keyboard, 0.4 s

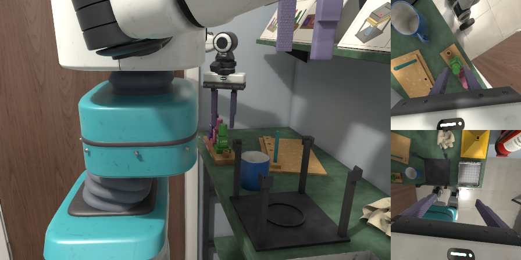R 149 27 458, 0 100 0, 6 0 -100, 128. L 94 305 987, 0 100 1, -96 0 29, 46. Base. Camera 427, 0 32 95, 100 -1 0

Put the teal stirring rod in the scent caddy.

L> d18 r20 s1 k4 q8 l1 x3
